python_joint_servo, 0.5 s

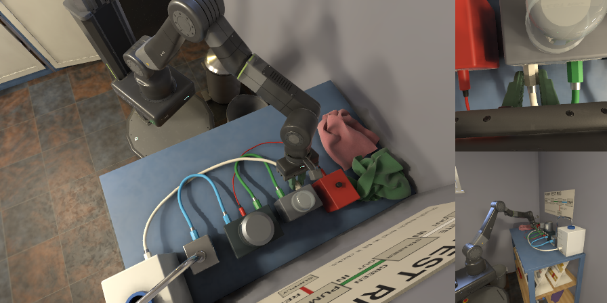R joints -6 48 57 -15 54 38, 776 -37 51, 38 -17 -91, -42 -91 0, 20. Torso joints 281. Base. Camera 726 -315 785, -23 28 -93, 77 64 0
arm.servo_j([-0.103, 0.843, 1.000, -0.265, 0.937, 0.657])
arm.gripper.move(0.020)
torso.move(0.281)
base.move(0.000, 0.000, 0.000)

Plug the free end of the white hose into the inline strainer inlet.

arm.servo_j([-0.108, 0.825, 1.004, -0.262, 0.958, 0.658])
arm.gripper.move(0.038)
base.move(0.000, 0.000, 0.001)
